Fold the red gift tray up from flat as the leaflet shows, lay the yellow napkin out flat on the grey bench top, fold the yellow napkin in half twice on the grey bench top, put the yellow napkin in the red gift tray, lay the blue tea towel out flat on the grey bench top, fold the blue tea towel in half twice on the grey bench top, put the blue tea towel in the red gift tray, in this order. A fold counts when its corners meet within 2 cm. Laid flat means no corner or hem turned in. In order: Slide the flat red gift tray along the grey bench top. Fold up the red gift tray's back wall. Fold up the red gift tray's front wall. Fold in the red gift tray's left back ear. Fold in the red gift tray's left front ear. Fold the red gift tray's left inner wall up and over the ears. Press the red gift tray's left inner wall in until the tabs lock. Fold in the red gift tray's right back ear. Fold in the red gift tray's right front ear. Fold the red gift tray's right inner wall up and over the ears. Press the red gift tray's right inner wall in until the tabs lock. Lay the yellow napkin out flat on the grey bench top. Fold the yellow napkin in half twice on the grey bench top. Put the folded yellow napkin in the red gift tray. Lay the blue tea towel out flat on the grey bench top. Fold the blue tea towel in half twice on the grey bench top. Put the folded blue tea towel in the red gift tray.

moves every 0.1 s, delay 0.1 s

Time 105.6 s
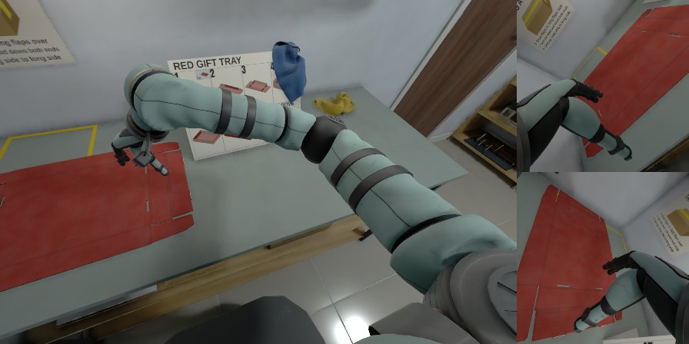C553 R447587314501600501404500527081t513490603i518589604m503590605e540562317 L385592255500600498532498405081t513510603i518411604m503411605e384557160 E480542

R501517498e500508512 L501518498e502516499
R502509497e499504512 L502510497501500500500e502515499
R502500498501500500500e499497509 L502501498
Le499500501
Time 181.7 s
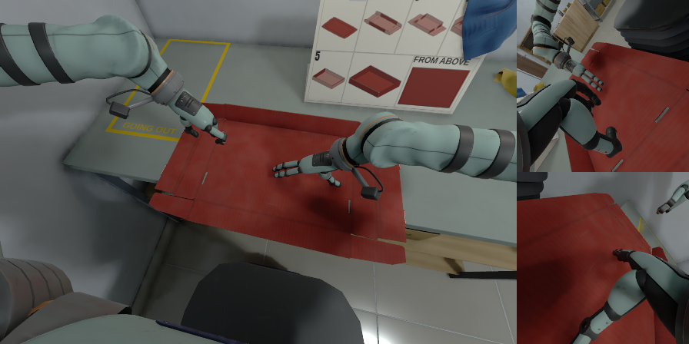C563 R528613298502600501403501523081t513468589i522618585m504625590e614555263 L470589311496600507410493543027t513488591i513433591m503464552e391525287 E512548

L506504478504517503500
L506506478504517503500
L506506478503517503500
L506505478503517504500
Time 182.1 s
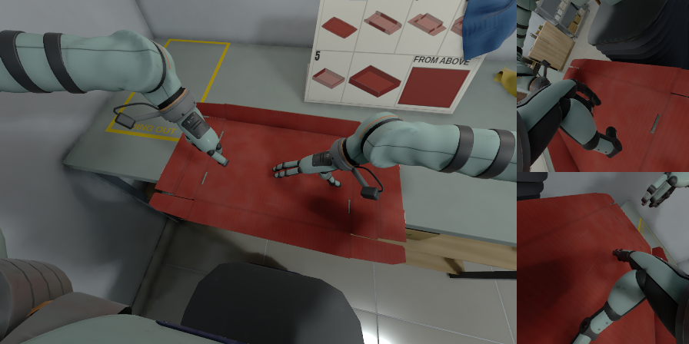C563 R528613298502600501403501523081t513468589i522618585m504625590e614554263 L472592302494599514425486565027t513488591i513433591m503464552e394526290 E512548

L505505478504517504500e512499511
L505505478504517503500
L505504478504517503500
L505505477504517503500
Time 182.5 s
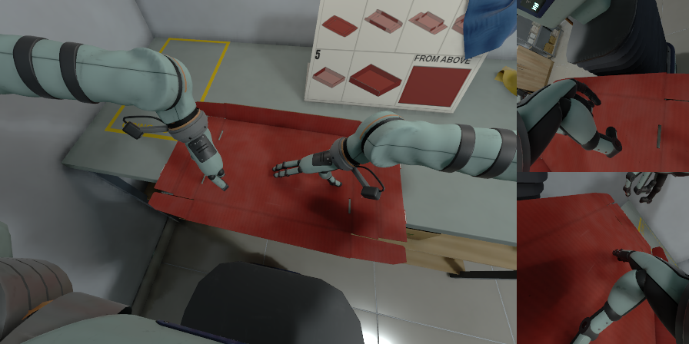C563 R528613298502600501403501523081t513468589i522618585m504625590e614554263 L474594294493597521442479579027t513488591i513433591m503464552e397525292 E512548

L505506477504517503500
L505505478504517503500
L505505478503517503500
L505505477503517504500
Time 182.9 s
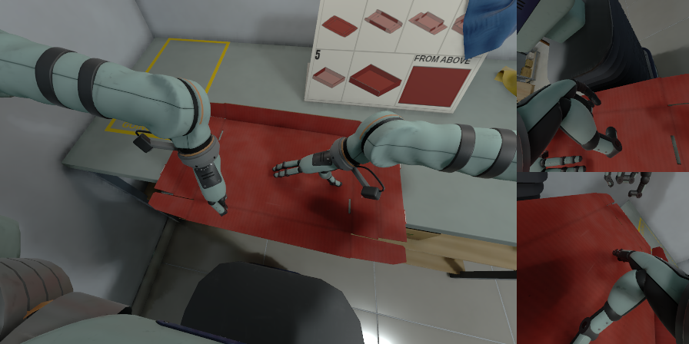C563 R528613298502600501403501523081t513468589i522618585m504625590e614554263 L476597285495596529466471589027t513488591i513433591m503464552e403526297 E512548

L505504479504515503500
L506503480503514502500e528485511
L506504480501513502500e548447503
L506506480500513502500e578413489
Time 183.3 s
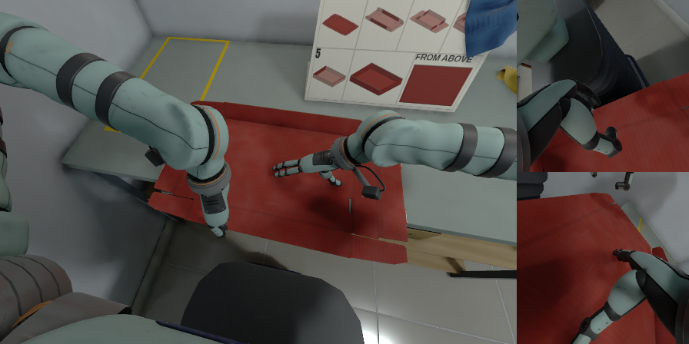C563 R528613297502600501403501523081t513468589i522618585m504625590e615554262 L479600274499594534491466594027t513488591i513433591m503464552e421516303 E512548

L504506482501513502500e604405467
L502509489504510502500e620425443
L504513498507508500500e607461442
L505516504509507499500
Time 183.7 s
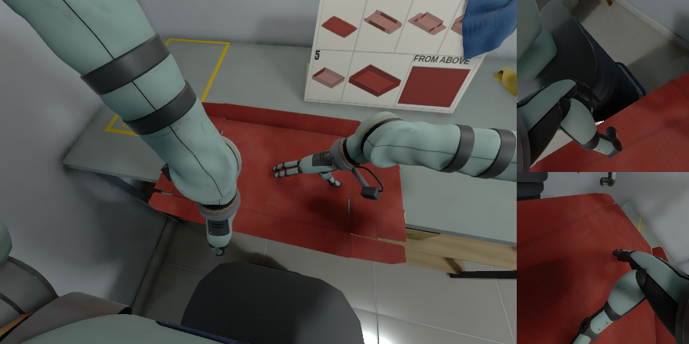C563 R528613298501600501403501523081t513468589i522618585m504625590e614554263 L480605271502592539507461592027t513488591i513433591m503464552e468485283 E512548

L504518502508508499500
L502518498507508499500
L502514496505507499500
L502507495502504499500
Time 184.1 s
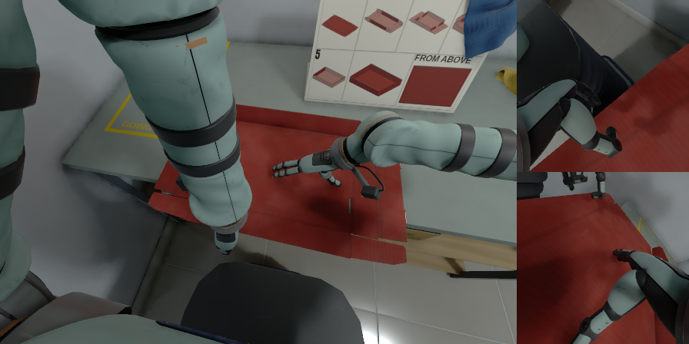C563 R528613298502600501403501523081t513468589i522618585m504625590e614554263 L482612271508587548517451586027t513488591i513433591m503464552e487490275 E512548

L500502497
hold
hold
hold
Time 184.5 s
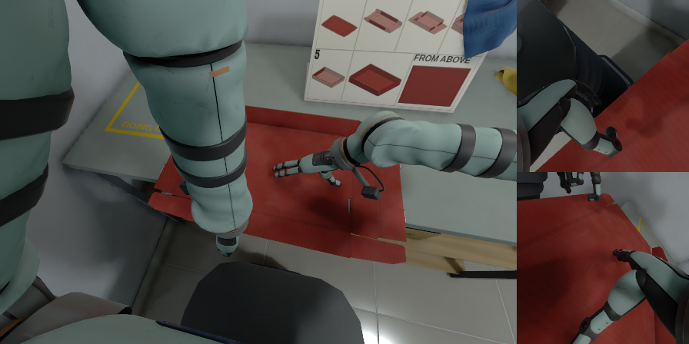C563 R528613298502600501403501523081t513468589i522618585m504625590e614554263 L482613271509587548518451585027t513488591i513433591m503464552e488491275 E512548

hold
hold
R499503499
R499508499
R499509499500501500500
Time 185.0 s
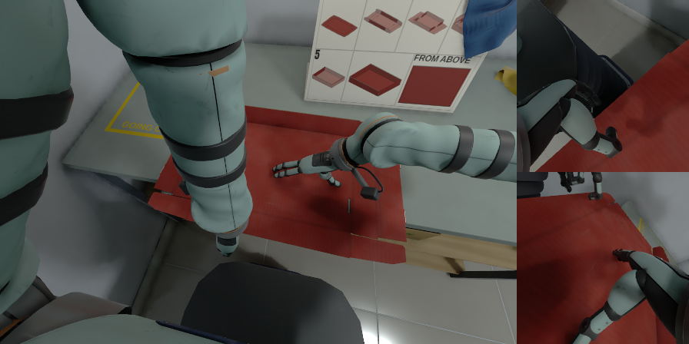C563 R528615298501600501403501523081t513468589i522618585m504625589e614556263 L482613271509587548518451585027t513488591i513433591m503464552e488491275 E512548

R500509499
R500511499m499497503
R499511499m499495505
R500510500499500500500i500501499m499492508
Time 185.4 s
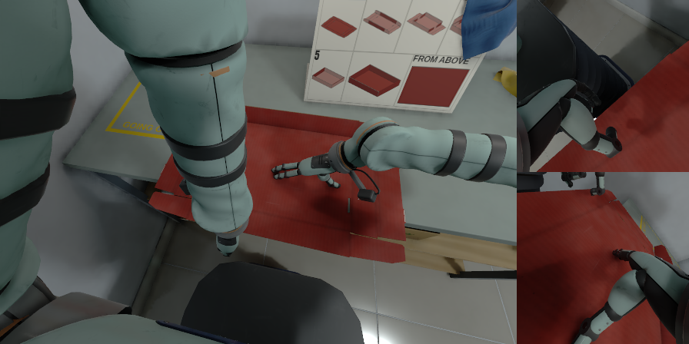C563 R528616299502600502403501524081t512468588i522618585m503627587e614557264 L482614271509587548518451585027t513488591i513433591m503464552e488491277 E512548

Ri500503496m499489511
R499509500i500505493
Ri500504496m499487512
hold
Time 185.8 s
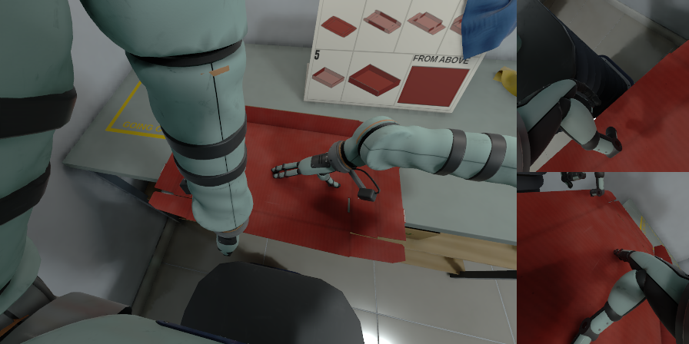C563 R528616299501600502403501524081t513468588i522620582m504627588e614557264 L482614271509587548518451585027t513488591i513433591m503464552e488491277 E512548

R500509499
hold
hold
L500499501
L501500503501501499500
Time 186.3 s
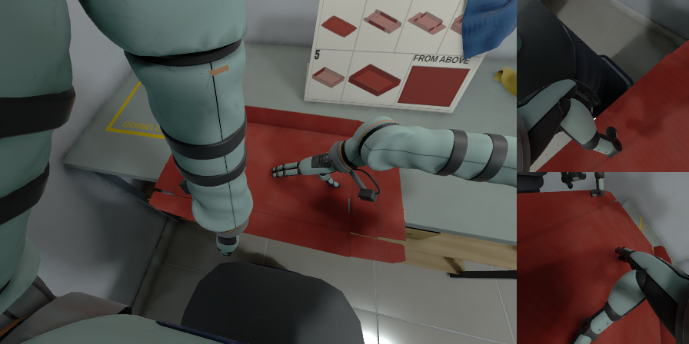C563 R528616298501600502403501524081t513468588i522622580m503626589e614557264 L482614272509587548518451585027t513488591i513433591m503464552e488491277 E512548

L502501505
L502501506500501500500
L502501506
L502501506
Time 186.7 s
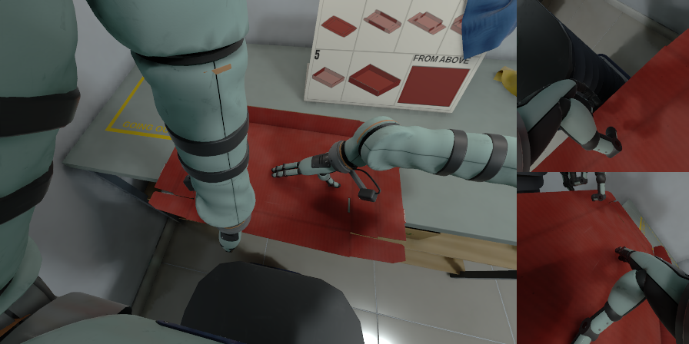C563 R528616298501600502403501524081t513468588i522622580m503626589e614557264 L484614274510587549519450585027t513488591i513433591m503464552e487492278 E512548

L502500507
L501498507
L500498507
L500499507
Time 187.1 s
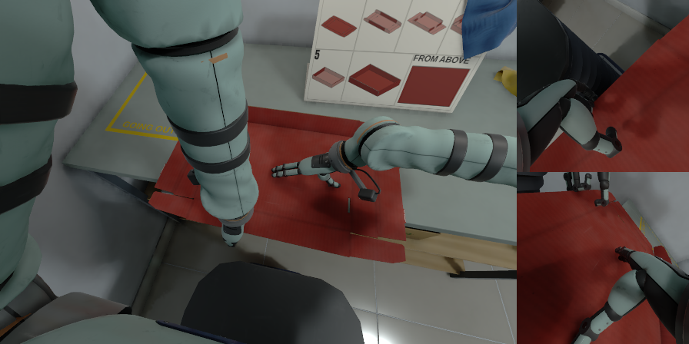C563 R528616298501600502403501523081t513468588i522622580m503626589e614557264 L484614277510587549519450585027t513488591i513433591m503464552e485492280 E512548

L501499506
L500499504
hold
hold
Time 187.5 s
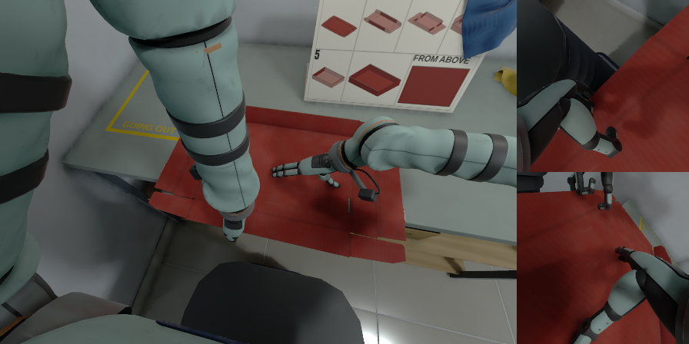C563 R528616298501600502403501524081t513468588i522622580m503626589e614557264 L485614279510587549519450585027t513488591i513433591m503464552e484492281 E512548

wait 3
L499499501
hold
hold
L499495500
L499491500
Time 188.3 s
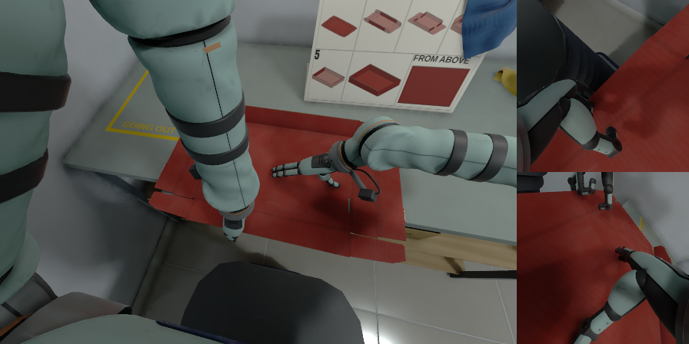C563 R528616298501600502403501524081t513468588i522622580m503626589e614557263 L485614279510587549519450585027t513488591i513433592m503464552e483491281 E512548

L499490500499500500500
L499490500
L499491501498500500500
L500491501e480495509
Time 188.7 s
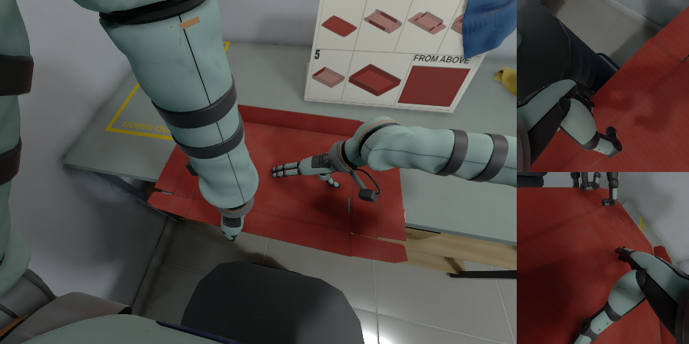C563 R528616298501600502403501524081t513468588i522622580m504626589e614556263 L485611279510587548519451585029t513488591i513430593m503464552e481489280 E512548

L500490502496500501500
L500490503495500501500
L501490504494500501500
L501490504494500501500
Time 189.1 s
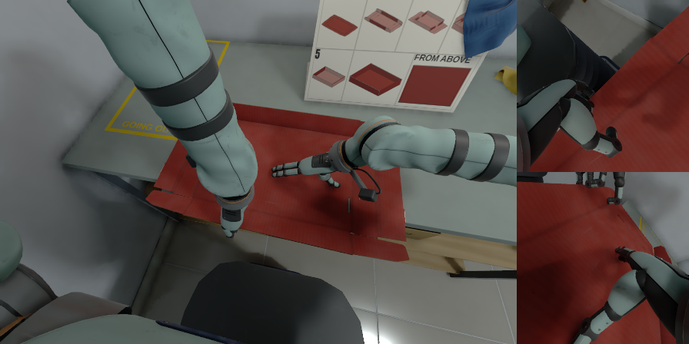C563 R528615298501600502403500524081t513468588i522622580m503626589e614556263 L485608280509590543519456588030t513488591i513427594m503464552e470488286 E512548

L501490504494500501500
L501491503494500501500e472507516
L501492503494500501500
L501493504494500501500
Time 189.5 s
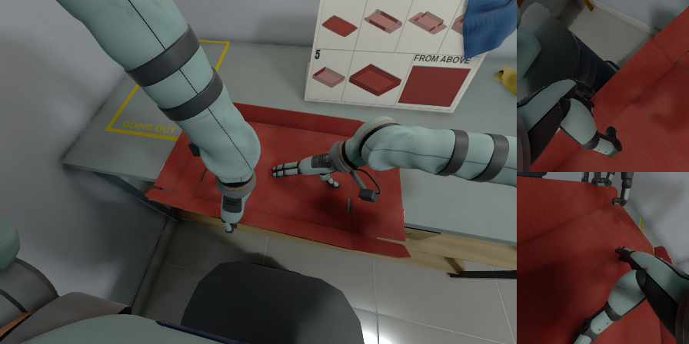C563 R528616298501600502403500524081t513468588i522622580m502626588e614557263 L485606282508593537520462590030t513488591i513426594m503464552e460490291 E512548

L502493504494499501500e478510512
L502493505495500501500
L502493506495500501500e482510510
L503493506495499501500
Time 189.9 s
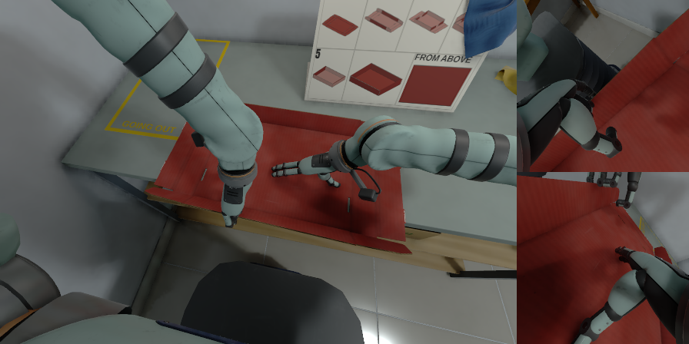C563 R528615298501600502403501524081t512468588i522622580m501626588e614556263 L486604284507595531521469593031t513488591i513426594m503464552e453493295 E512548

L503494506496499501500e485510509
L503495505496500501500
L503495506495500501500e488511508
L504496506495500500500
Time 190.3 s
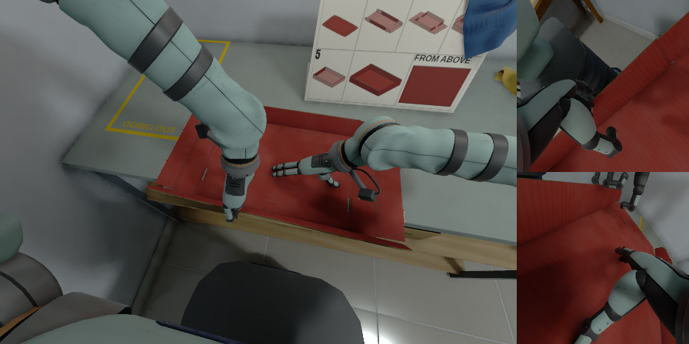C563 R528615298501600502403501524081t512468589i522622580m500626588e614556263 L486603286506597525521474594031t513488591i513425594m503464552e449497299 E512548

L504497507496499500500e490512508
L503497507496499501500
R501509498 L503497507496500501500e492512507
L503498507496500501500
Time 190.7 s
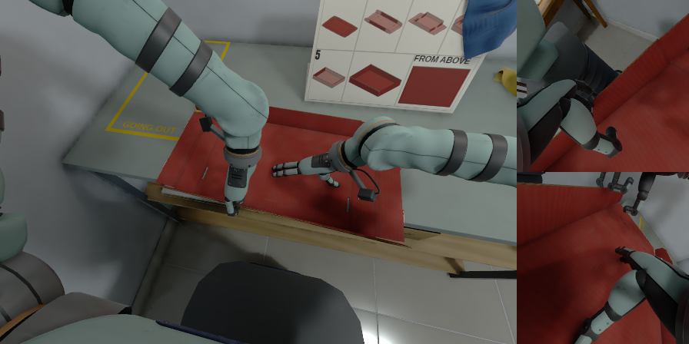C563 R528616299501600502403501524081t512468589i522622580m499626588e614557263 L487603288505598521521478595031t513488591i513425593m503464552e446501301 E512548

L503498507e494511506
R501510498 L504498507
L503498505499499500500
hold
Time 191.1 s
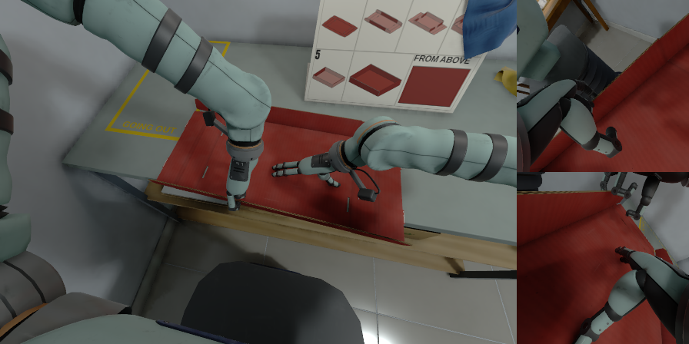C563 R528616299501600502403501524081t512468588i522622580m499626588e614557263 L487603290504598518522481596031t513488591i513425593m503464552e444505303 E512548

hold
hold
hold
L501499506499500500500e496506503
L501499510
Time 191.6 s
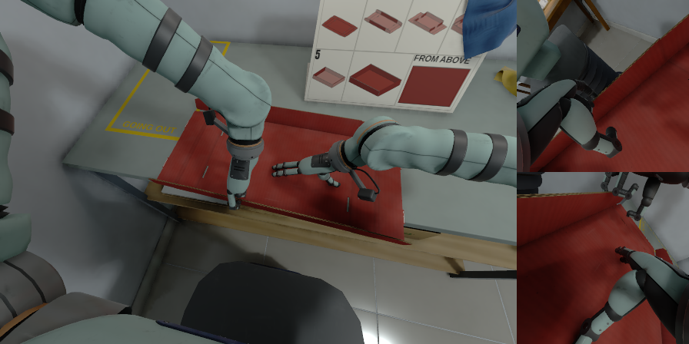C563 R528616299501600502403501524081t511468588i522622580m498626588e614557264 L487603291504598518521481596031t513488591i513425593m503464552e443505303 E512548

L502501510498500500500e495511505
L502502509
L502503509e496511505
L503503509499499500500
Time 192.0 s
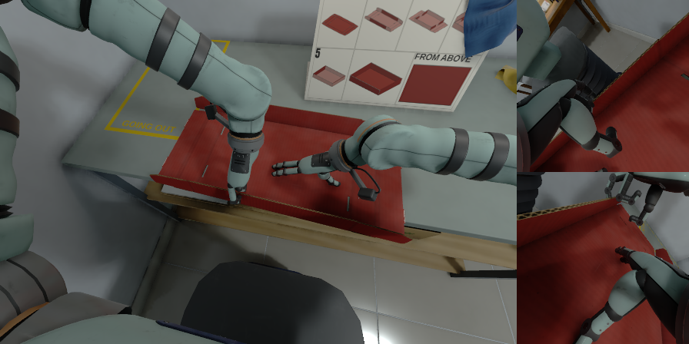C563 R528615298501600502403501524081t511468588i522622580m498626588e614556264 L487603294504599516522484596031t513488591i512425592m503464552e441508305 E512548

R501509498 L502504507e498512505
L502505507499500500500
R501510499 L502505508499500500500e498513504
L502506508499500500500
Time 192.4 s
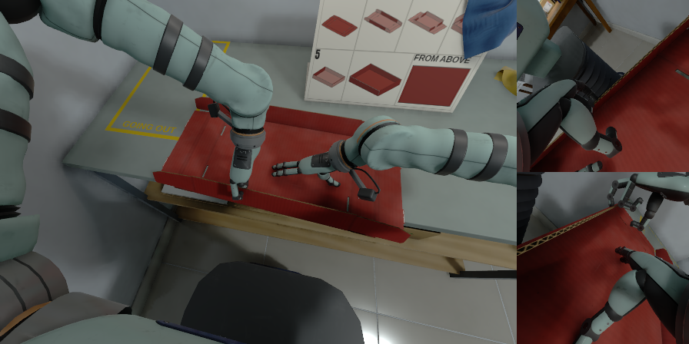C563 R528616299501600502403501524081t511468588i522622580m498626588e614556264 L488605297504599514521486597031t513488591i512426592m503464552e439514307 E512548

L502506506e499512504
L502506505500500500500
L502505505e498512504
L502505504500500500500
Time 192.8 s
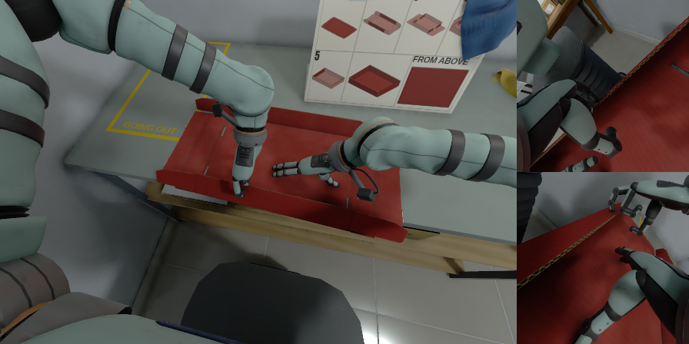C563 R528616299501600502403501524081t512468588i522622580m499626588e614557264 L489607299503599512521487597030t513488591i512427591m503464552e439518309 E512548

L501505504e498511503
L501505505500500500500
hold
hold
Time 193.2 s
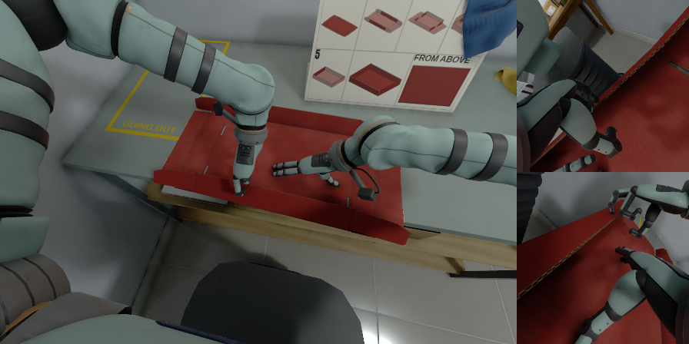C563 R528616299501600502403501524081t512468588i522622580m498626588e614557264 L489607299503599511521489597031t513488591i512426590m503464552e438521310 E512548

hold
L500500497
L499497490
L499494486
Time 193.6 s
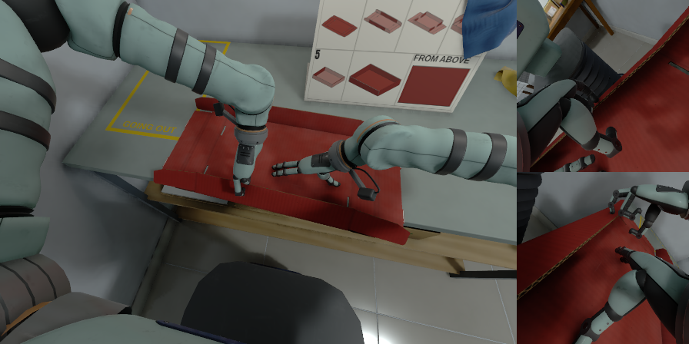C563 R528616299501600502403501524081t512468588i522622580m499627588e614557264 L489607299503599511521489597030t513488591i513427591m503464552e438520309 E512548

L498493485
R501509497 L497494485
L497496486
L497498485
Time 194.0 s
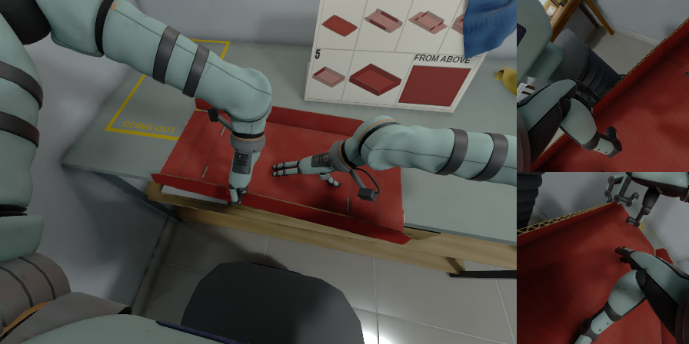C563 R528616298501600502403501524081t512468588i522622580m499627588e614556263 L487604291503599512521488597028t513488591i513431591m503464552e435517308 E512548

L496498484
L495493490499498500500
L494488496498495500500
L494486500498494500500
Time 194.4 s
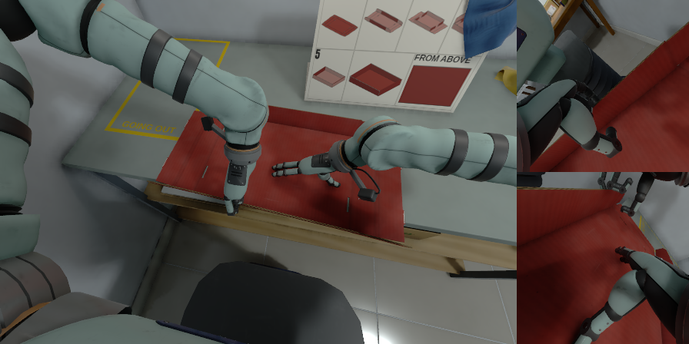C563 R528616298501600502403501524081t512468589i522622580m499627588e614556263 L485602286503599512519488597027t513488591i513433592m503464552e432515306 E512548

L493485501498494501500
L492484501498494501500
L492485501498493500500
L492490501498493499500
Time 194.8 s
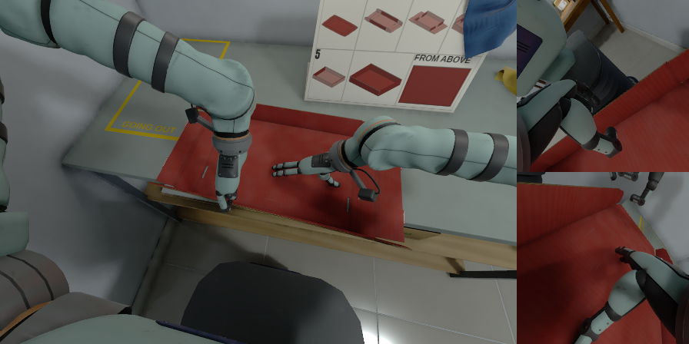C563 R528616298501600502403501524081t512468589i522622580m499627588e614556263 L482595286502600509510491599027t513488591i513433591m503464552e425512303 E512548

L491494501497492499500
L488496501495489498500e480502493
L486496502494486497500
L484495502494485496500
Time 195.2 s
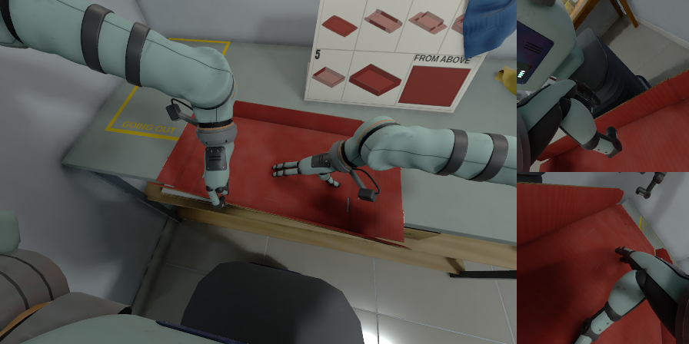C563 R528617299501600502403501524081t512468589i522622580m499626588e614557263 L478594287504600504494496600027t513488591i513433591m503464552e415513300 E512548

L483495502494484496500
R501510498 L483495503494484497500e466515484
L484496503494484497500e462525482
L484496502494484496500e462533480
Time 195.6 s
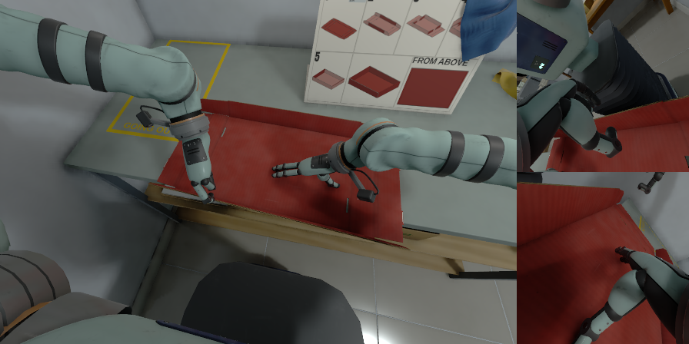C563 R528616299501600502403501524081t512468588i522622580m499627588e614557264 L471592288509599496470506595027t513488591i513433591m503464552e399520293 E512548

Re498507500 L484495502494485496500e462540477
L485495501494487497500e468543477
R501509497 L487497501495488498500e473548478
L488496502495488497500e479552477
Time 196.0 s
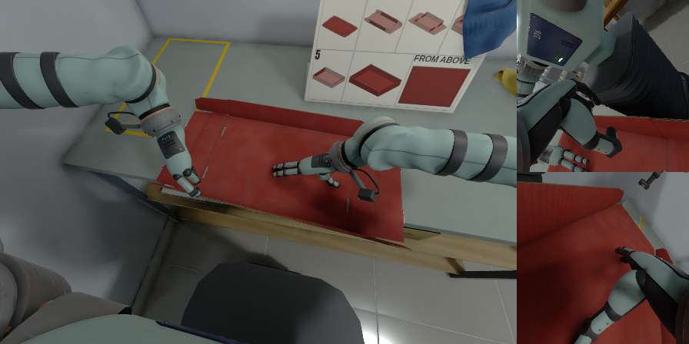C563 R528616299501600502403501524081t512468588i522622580m499627588e614557263 L464589288516598491451516586027t513488591i513433591m503464552e385537282 E512548

L487496502495487497500e482559474
L485495501494486497500e488566472
R501510498 L484497502494484496500e496571471
L484498504495484496500e498552472
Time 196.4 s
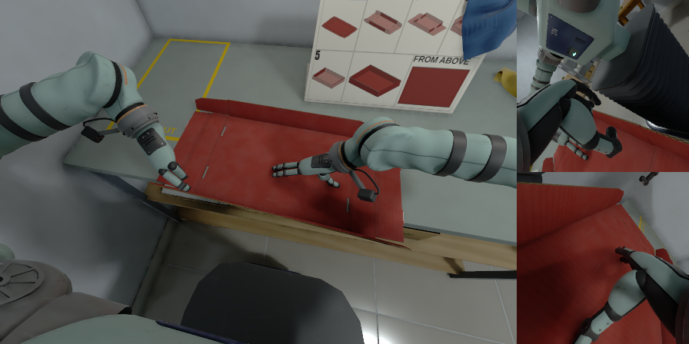C563 R528616299501600502403501524081t512468588i522622580m499626588e614557263 L458587289523597487435525572027t513488591i513433591m503464552e379564269 E512548

L490499503497490498500
hold
R501509498 L502500500499500500500
hold
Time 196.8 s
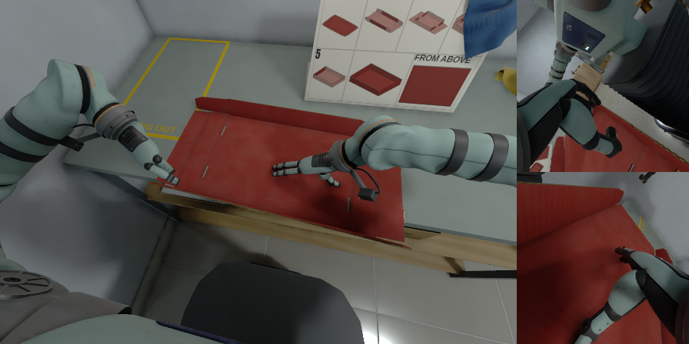C563 R528616299501600502403501524081t512468588i522622580m499626588e614557263 L454587289527595487428529563027t513488591i513433591m503464552e378569265 E512548

R501510498
hold
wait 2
L502499500
hold
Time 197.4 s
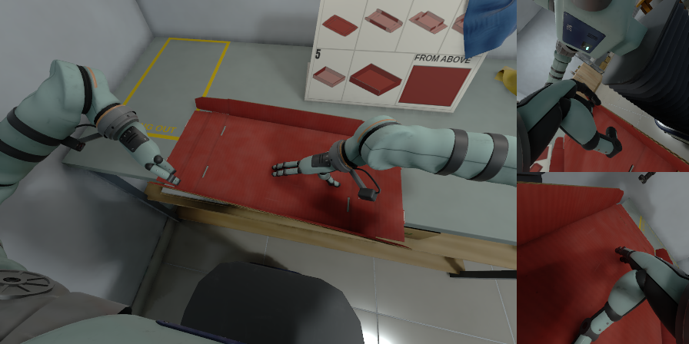C563 R528616299501600502403501524081t512468588i522622580m499627588e614557263 L455587289527595486428529563027t513488591i513433591m503464552e378569265 E512548

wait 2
Lt500500501i500499502m500500501
Lt501504507i500494509m500502512
Lt501512512i502485513m501491537
Lt500518512i503481510m501463550
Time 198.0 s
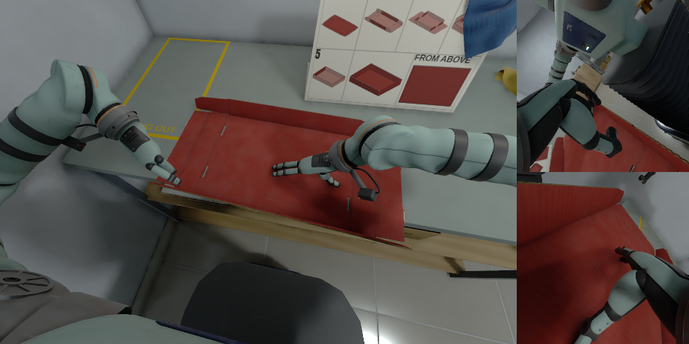C563 R528616299501600502403501524081t512468588i522622580m499627588e614557263 L455587289527595486428529563030t514490595i513429597m503467559e378569265 E512548

Lt499517507i505485504m500449541
Li502493500m499458518
Lt499505499i502498500m499476502
Lm500487499
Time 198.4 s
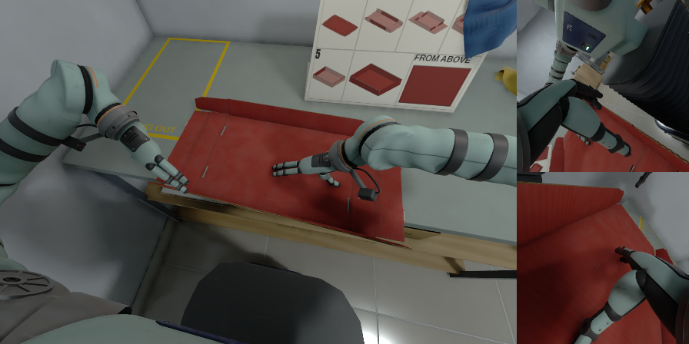C563 R528616299501600502403501524081t512468588i522622580m499627588e614557263 L455587289527595486428529563080t513508604i517411604m504420606e378569265 E512548

hold
Lm500496500
L500499504500498501500
L498499510500494502500
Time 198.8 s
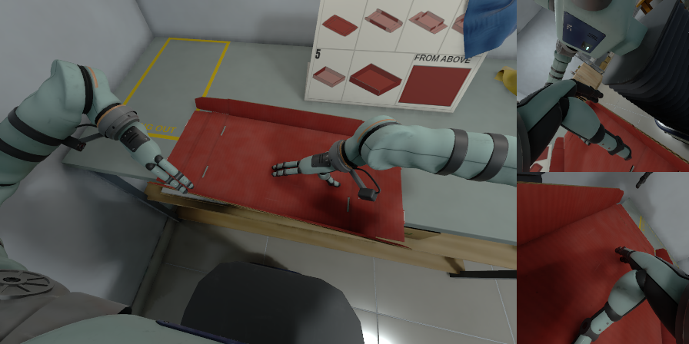C563 R528616299501600502403501524081t512468588i522622580m499627588e614557263 L455587290527595487428529562081t513510603i518412605m504411605e378569265 E512548

L496498517500490503500e501500501
L495498524500486504500
L495499528500483505500
L495500528500482505500
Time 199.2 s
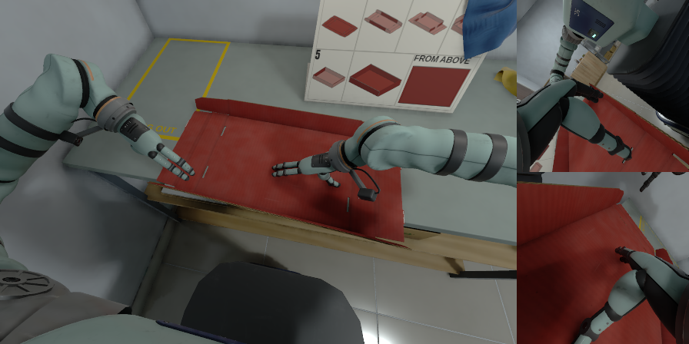C563 R528616299501600502403501524081t512468588i522622580m499627588e614557263 L453587297525596490418526551081t513510603i518412605m504411605e378569266 E512548

L495499529501482505500
L495499530501482506500
L496499530500482506500
L495499529500483505500
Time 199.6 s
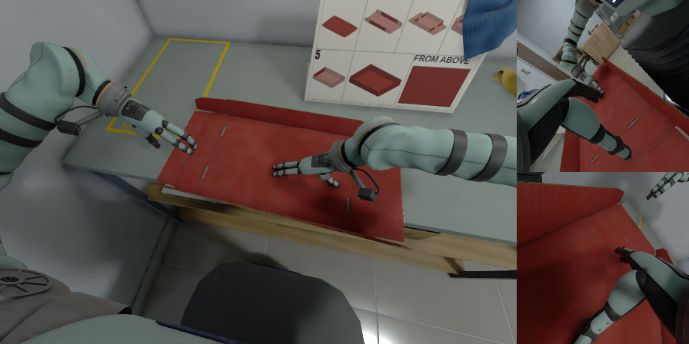C563 R528616299501600502403501524081t512468588i522622580m499627588e614557263 L451587312518598496405518524081t513510603i518412605m503411605e379566268 E512548

L495499529501483505500
L495499529501482505500
L497500530501482505500
L498501532501482506500
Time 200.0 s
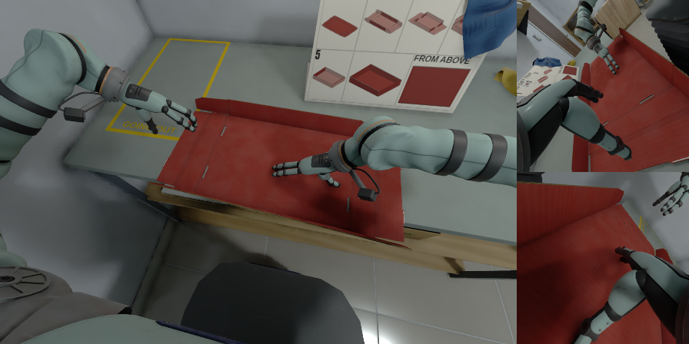C563 R528616299501600502403501524081t512468588i522622580m499627588e614557263 L449588325511599499401511498081t513510603i518412605m503411605e380564272 E512548

L500503534500483506500e511501517
L502503535499483505500
L503504535499482505500
L503504535499482506500
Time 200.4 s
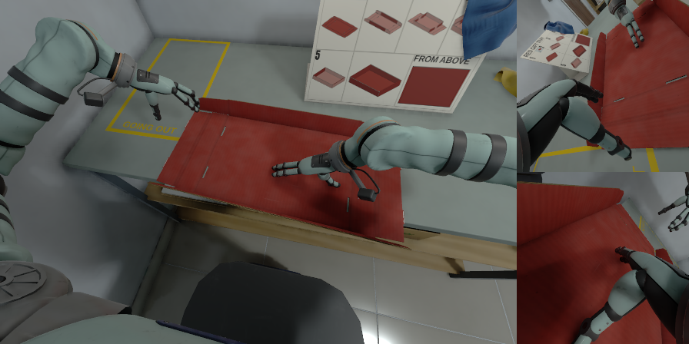C563 R528616299501600502403501524081t512468588i522622580m499627588e614557263 L449590340503600499404503472081t513510603i518412605m503411605e385563280 E512548

L503506533499483506500
L504510531499483506500
L504519525500487504500
L502529517
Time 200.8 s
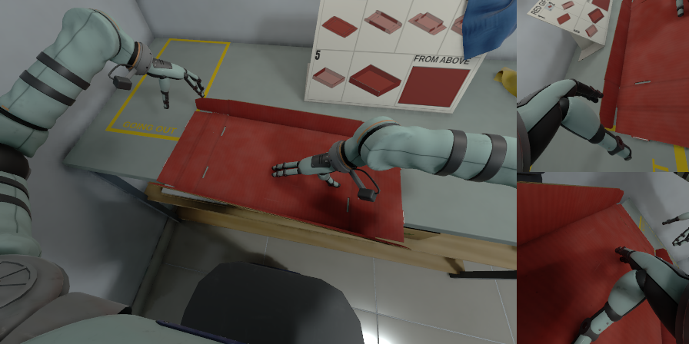C563 R528616299501600502403501524081t512468588i522622580m499627588e614557263 L450594354495600496414494449081t513510603i518412605m503411605e392565287 E512548

L501531510
L502526506
L502520502
L501513499
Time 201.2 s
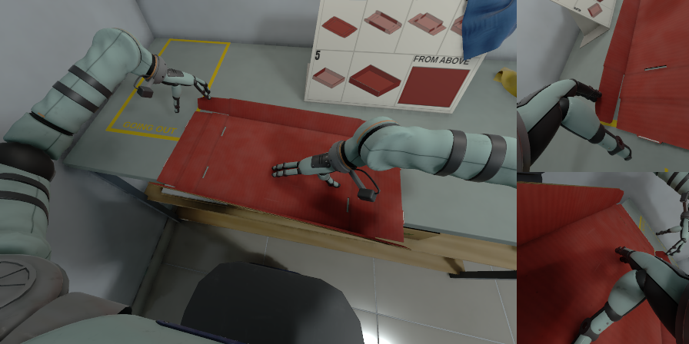C563 R528616299501600502403501524081t512468588i522622580m499627588e614557263 L450604359496600497416495447081t513510603i517411604m501406604e395570288 E512548

Lm504510503
Lm504512503
Lm505513503
L500502497m507515503
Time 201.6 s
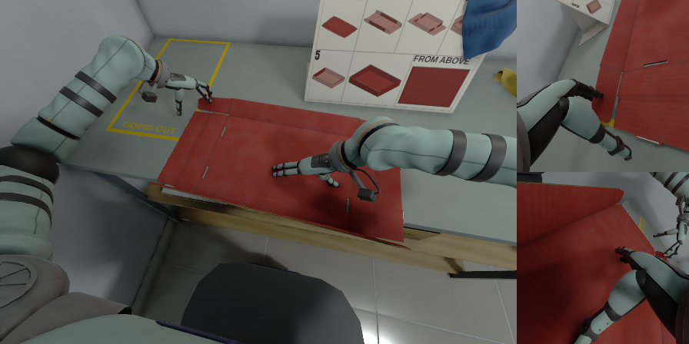C563 R528616299501600502403501524081t512468588i522622580m499627588e614557263 L451606359497600498416496446081t513510603i518412605m499403603e395571288 E512548

L500499496m507516503
L501495495i499498499m506518503
L501490495m506518503
L500487496i498495498m506517503
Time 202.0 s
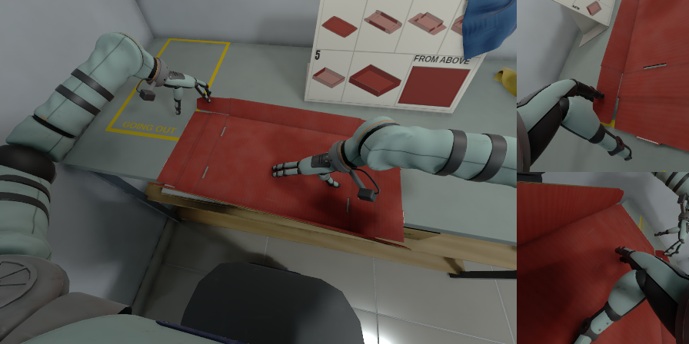C563 R528616299501600502403501524081t513468588i522622580m499627588e614557263 L451604358496600498416495446081t513510603i519415606m501407604e394570287 E512548

L500485498i497492497m506515502
L500484500i497490496
L500485500m502507500
L500484501i500498499m500497500
